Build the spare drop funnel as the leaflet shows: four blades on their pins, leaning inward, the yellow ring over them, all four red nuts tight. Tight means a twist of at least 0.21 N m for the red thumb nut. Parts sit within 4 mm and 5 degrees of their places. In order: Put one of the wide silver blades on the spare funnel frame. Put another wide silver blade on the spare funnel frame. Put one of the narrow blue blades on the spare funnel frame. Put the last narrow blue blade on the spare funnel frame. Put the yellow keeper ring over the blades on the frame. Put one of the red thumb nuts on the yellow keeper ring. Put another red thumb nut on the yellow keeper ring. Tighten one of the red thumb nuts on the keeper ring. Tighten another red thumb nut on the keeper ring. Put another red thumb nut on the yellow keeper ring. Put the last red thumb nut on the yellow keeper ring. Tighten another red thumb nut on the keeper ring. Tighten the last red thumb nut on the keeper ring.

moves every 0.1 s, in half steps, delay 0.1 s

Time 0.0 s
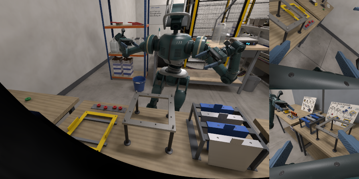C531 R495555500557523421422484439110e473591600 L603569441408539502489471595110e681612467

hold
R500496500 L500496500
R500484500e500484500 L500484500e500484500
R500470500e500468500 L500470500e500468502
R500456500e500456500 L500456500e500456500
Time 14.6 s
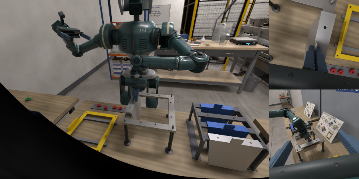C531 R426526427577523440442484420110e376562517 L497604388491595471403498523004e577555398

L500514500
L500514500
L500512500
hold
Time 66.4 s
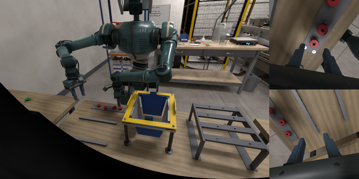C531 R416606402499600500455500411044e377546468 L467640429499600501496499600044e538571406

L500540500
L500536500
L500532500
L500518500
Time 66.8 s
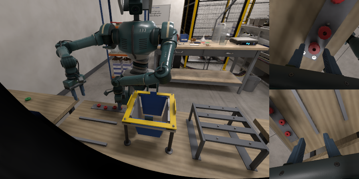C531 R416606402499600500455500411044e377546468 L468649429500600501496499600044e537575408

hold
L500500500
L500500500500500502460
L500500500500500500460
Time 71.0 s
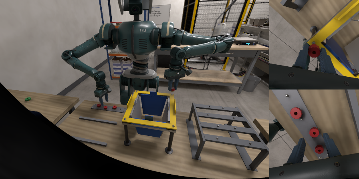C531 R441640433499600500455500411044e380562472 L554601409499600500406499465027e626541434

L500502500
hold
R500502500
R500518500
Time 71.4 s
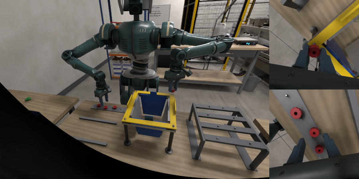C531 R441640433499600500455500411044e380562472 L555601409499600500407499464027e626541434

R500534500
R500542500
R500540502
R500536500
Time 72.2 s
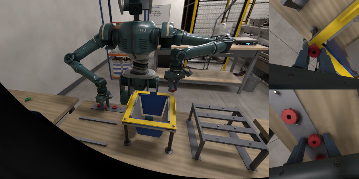C531 R442652433500600500455500411044e383568472 L554601409499600500407499465027e626541434

R500500500500500500460
R500500500500500500460
R500500500500500500460
hold
hold
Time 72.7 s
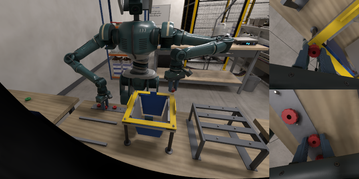C531 R442652433500600500455500411027e383568472 L554601409499600500407499465027e626541434

hold
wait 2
R500484500500498500500
R500462500500496500500e490478498
R500438500500486500500e484466498
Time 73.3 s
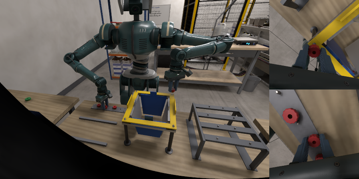C531 R441648433499600500456500410027e382566472 L554601409499600500407499465027e626541434

R500420500500474500500e482458498
R500404500500464500500
R500396500502462500500
R500394500502462500500
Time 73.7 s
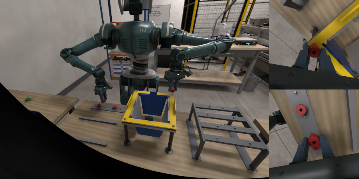C531 R441629433499600500478499402027e378556472 L554601409499600500407499465027e626541434

R502396498500460500500
R504398492500460500500
R508404486502460500500
R518416472502462500500
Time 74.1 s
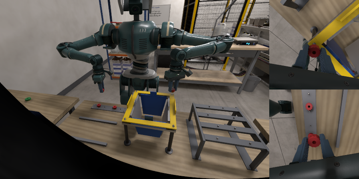C531 R441610432499600499503499400027e376549471 L554601409499600500407499465027e626541434

R526428460500462500500e519466450
R531446452500462500500
R533462448500460500500
R539476438500460500500
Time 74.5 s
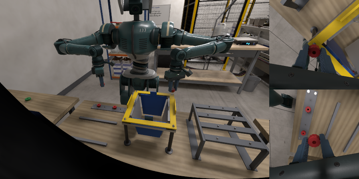C531 R446597424499600500531500405027e379542462 L555601409499600500407499465027e626541434

R543484428500462500500
R551492419500462500500
R555498413498462500500
R557500409498462500500
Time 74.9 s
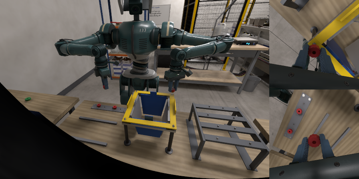C531 R456594408499600501556501417027e389541448 L554601409499600500407499465027e626541434

R557500409498460500500
R557500409498460498500
R557502409498462498500
R557502407498462500500
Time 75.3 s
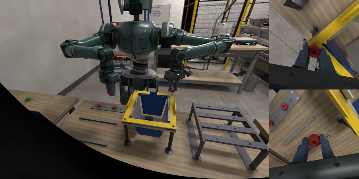C531 R468594389499600501577501437027e404541435 L554601409499600500407499465027e626541434

R555500409498460500500
R553500413498460500500
R549504417498462500500
R543512428498464500500
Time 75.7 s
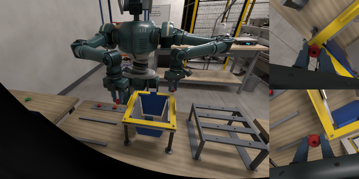C531 R480594371499600501592502461027e424540425 L554601409499600500407499465027e626541434

R535522442496466500500
R522538460496472500500
R512546474498478500500
R504534488498488500500
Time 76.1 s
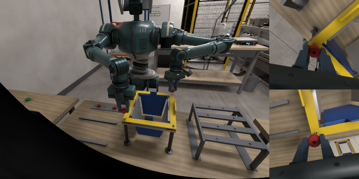C531 R487600360499600500599501485027e444542422 L554601409499600500407499465027e626541434

R500514496
hold
hold
hold
R500510500502500500500 L500508500
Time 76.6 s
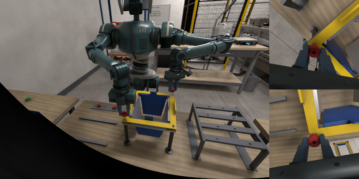C531 R487602359499600499599501486027e444542422 L554601409499600500407499465027e626541434

R498518500 L500518500
R500520502 L498520500
R500516500 L498514500
R500512500 L500512500
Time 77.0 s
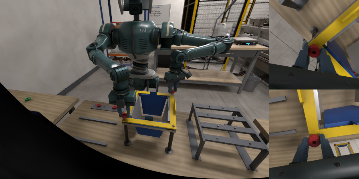C531 R486605359499600500599501486027e445544422 L554604409499600500407499465027e626542434

R500510500 L500512500
R500506498
R500504498
hold
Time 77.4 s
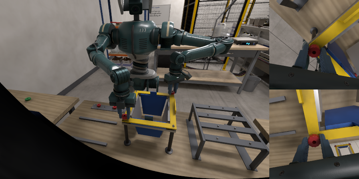C531 R486607360499600500599501486027e445545422 L554606409499600500407499464027e625543434

L500504502500500500500
R500504498500508500500 L500504502500506500500
R500504498500546500500 L500504502500540500500
R500504498500588502500 L500504502500576500500
R500504498500610502500 L500504502500596500500
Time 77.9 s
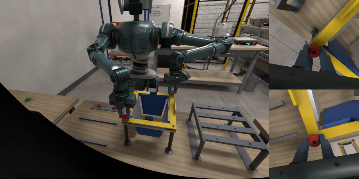C531 R486607360499600500594501466027e445545422 L554606409499600499402499482027e625543434

R500504498500614500500 L500504502500600500500
R500504498500616500500 L500504502500600500500
R500504498500616502500 L500504502500600500500
R500504498500616500500 L500504502500600500500
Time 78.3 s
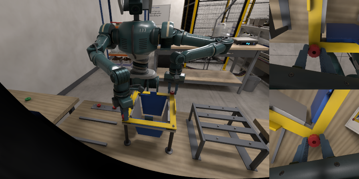C531 R487607360499600500530500405027e445545422 L554606409499600499418500557027e625543434

R500504498500616500500 L500504502500600500500
R500504498500616500500 L500502502500602500500
R500504498500616500500 L500502502500600500500
R500504498500616500500 L500502502500600500500e500492498
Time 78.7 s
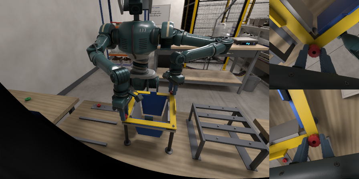C531 R487607359499600500460499409027e445545422 L554606409499600500468500595027e625543434

R500504498500616500500 L500502502500600500500
R500504498500616500500 L500502502500602500500
R500504498500616500500 L500502502500602500500
R500504498500616500500 L500502502500600500500
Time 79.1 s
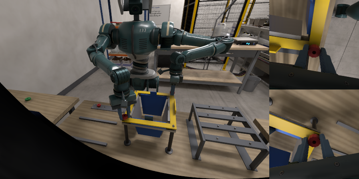C531 R487607359499600499405498468027e445546422 L554606409499600500538501593027e625542433

R500504498500616500500 L500502502500600500500
R500504498500614500500 L500502502500600500500
R500504498500616500500 L500502502500600500500
R500502498500616500500 L500502502500600500500
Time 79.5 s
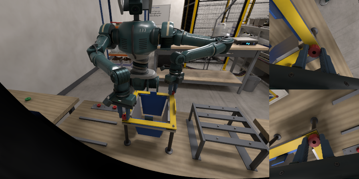C531 R486607359498600499412499547027e445546422 L554606409499600500589501546027e625542433

R500502498500616500500 L500502502500602500500
R500502498500616500500 L500502502500602500500
R500502498500616500500e502510504 L500502502500600500500
R500502498500616500500 L500502502500600500500
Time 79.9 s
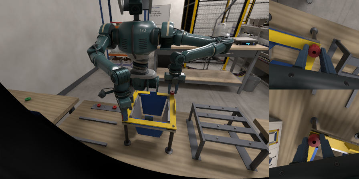C531 R486607359498600500485500599027e446547423 L554606409499600500595501468027e625542433

R500502498500616500500 L500502502500600500500e500492498
R500502498500616500500 L500502502500600500500
R500502498500608500500 L500502502500594500500
R500502498500570500500 L500502502500562500500
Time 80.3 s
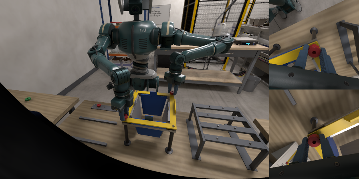C531 R486607360498600500554501584027e446548423 L554606409500600500558500419027e625541433

hold
R500502498498506500500
hold
hold
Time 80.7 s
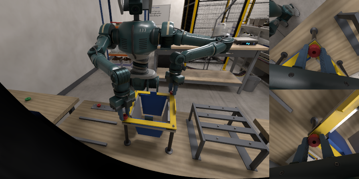C531 R486607360498600500570501571027e446548423 L554606409500600500542500409027e625541433

R500500500500500500500
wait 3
R500500500500500500510 L500502502500500500510
hold
hold
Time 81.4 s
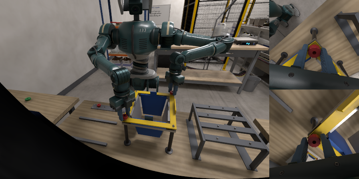C531 R486607360498600500570501571036e445548423 L554606409500600500542500409035e625541433

hold
R500500500500496500500 L500500498500498500500
R500502498500464500500 L500500498500464500500
R500502498500420500500 L500500500500418500500
R500502500500392500500 L500500500500392500500
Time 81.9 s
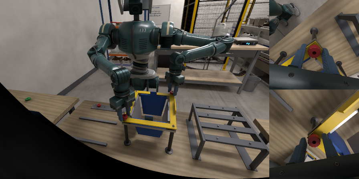C531 R486607359498600500557501582037e446548423 L554606409500600500558500418037e625542433

R500500500500384500500 L500500500500386500500
R500500500500384500500 L498500500500384500500
R500500500500384500500 L498500500500384500500
R500500500500384500500 L500500500500384502500
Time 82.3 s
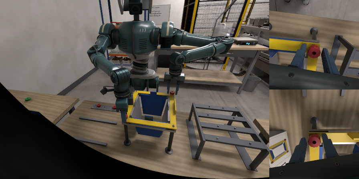C531 R486607359498600500478500597037e445547423 L554606409500600500599500487037e625542433

R500500500500384498500 L500500500500384502500
R500500500500384500500 L500500500500384500500e498496498
R500500500500384500500 L500500500500384500500
R502500500500384500500 L500500500500384500500
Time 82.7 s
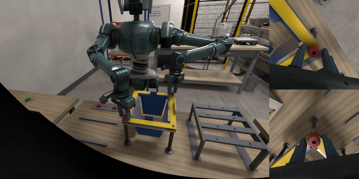C531 R486607359498600499418499557037e445547423 L554606409499600500583501557037e625542433

R502500500500384500500 L500500500500384500500
R500500500500384500500 L500500500500384500500
R500500498500384500500 L500500500500384500500
R500500500500384500500 L500500500500384500500
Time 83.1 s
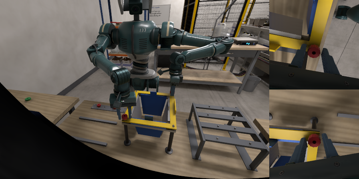C531 R487607360498600500403498478037e445546422 L554606409499600500513501599037e625543433

R500500500500384500500 L500500500500384500500
R500500500500384500500 L500500500500384500500
R500500500500384500500 L500500500500384500500e500494498
R500500500500384498500 L500500500500384500500
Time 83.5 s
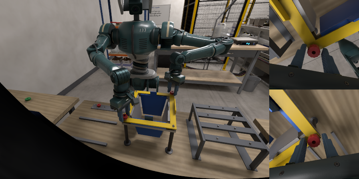C531 R486607359498600500451499413037e445545422 L554606409499600500435500576037e625543434

R500500500500384498500 L500500500500384500500
R500500500500384500500 L500500500500384500500
R500500500500384500500 L500500500500384500500
R500500500500384500500 L500500500500384500500
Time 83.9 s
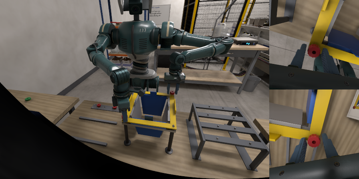C531 R486607359499600500532500405037e445545422 L554606409499600500400499503037e625543433

R500500500500384500500 L500500500500384500500
R500500500500384500500 L500500500500384500500
R500500500500384500500 L500500502500384500500
R500500500500384500500 L500500500500384500500
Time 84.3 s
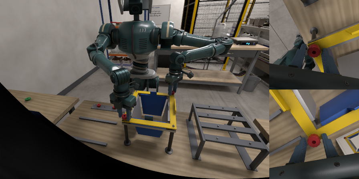C531 R486607359499600500592501461037e445544422 L554606409499600500431499427037e625544434

R500500500500388500500 L500500500500388500500e502498500
R500500500500422500500 L500500500500422500500
R500500500500466500500 L500500500500466500500
hold
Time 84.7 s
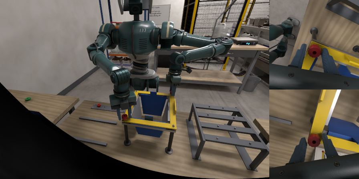C531 R486607359498600500594501533037e446544422 L554606409500600499498499400037e625544434

R500500500500500500484 L500500500500500500483
hold
hold
hold
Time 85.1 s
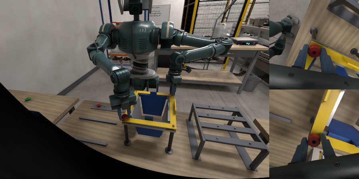C531 R486607359498600500593501536028e446544422 L554606409500600499501499400028e625544434

R500500500500504500500 L500500502500504500500
R500500500500538500492 L500500502500538500492
R500500500500582500500 L500500502502582500500
R500500500500608500500 L500500502500608500500
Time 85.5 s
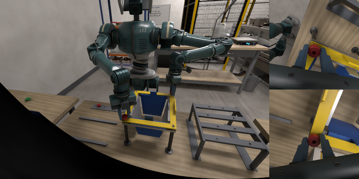C531 R486607359498600500598501518028e445544422 L554606409499600499483499401028e625544434

R500500500500616500500 L500500502500616500500
R500500500500616500500 L500500502500618500500
R500500500500616500500 L500500502500618500500
R500500500500616500500 L500500502500616500500e498494498
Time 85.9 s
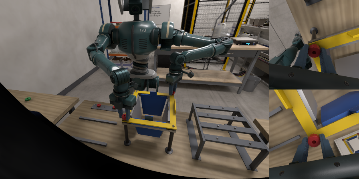C531 R486607359499600500586501449028e445544422 L554606409499600499422499437028e625544434

R500500500500616500500 L500500500500616500500
R502500500500616500500 L500500500500616500500
R502500500500616500500 L500500502500616500500
R502500500500616500500 L500500502500616500500
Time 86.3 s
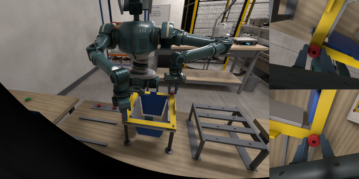C531 R486607360499600500509500400028e445545422 L554606409499600499403499526028e625543434

R502500500502616500500e506510502 L498500502500616500500
R502500498500616500500 L498500502500616500500
R500500498500616500500 L498500502498618500500
R500500498500616500500 L498500502500618500500
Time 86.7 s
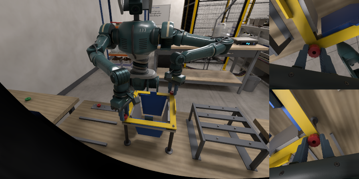C531 R486607360498600500441499420028e445546422 L554606409499600500445500584028e625543434

R500500498500616500500 L498500502500616500500
R500500498500618500500 L498500502500616500500e502492498
R500500498498616500500 L498500502500616500500
R500500498498616500500 L498500502500616500500
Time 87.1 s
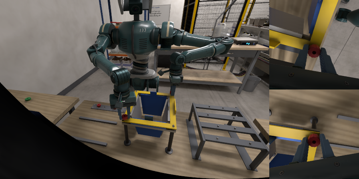C531 R486607360498600500400498491028e445546423 L554606409499600500526501597028e625542433

R500500498500616500500 L498500502500616500500
R500500498500616500500 L500500502500616500500
R498500498500616500500 L500500502500618500500
R498500498500616500500 L500500502500618500500
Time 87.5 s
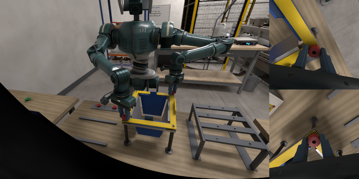C531 R487607360499600500426499567028e445547423 L554606409499600500589501546028e625542433

R498500498500618500500 L500500502500616500500
R498500498500618502500 L500500502500616500500
R498500500500616502500 L500500502500616500500
R498500500500616500500 L500500502500616500500e500494498
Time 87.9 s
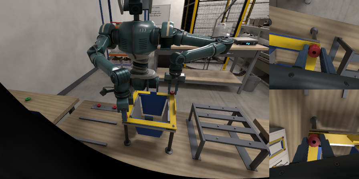C531 R487607359498600500501500600028e445547423 L554607409499600500593501465028e625542433

R498500500500614500500 L500500502500614500500
R498500500500580500500 L500500502500580500500
R498500500500534500500 L500500502500534500500
hold
